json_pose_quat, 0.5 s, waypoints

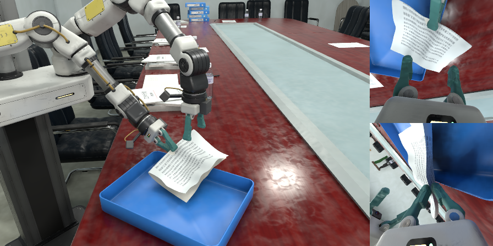R 471 247 87, 80 19 -56, -58 6 -81, 2. L 538 275 163, 0 0 -100, -23 97 0, 72. Camera 1015 -258 535, -62 65 -44, 72 69 -2
{"right": {"position": [0.471, 0.247, 0.087], "rotation": [0.394, -0.638, 0.612, -0.253], "gripper": 0.002}, "left": {"position": [0.538, 0.275, 0.163], "rotation": [0.001, -0.117, 0.993, 0.001], "gripper": 0.072}}

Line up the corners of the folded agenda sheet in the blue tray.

{"right": {"position": [0.467, 0.262, 0.082], "rotation": [0.356, -0.699, 0.554, -0.280], "gripper": 0.000}}
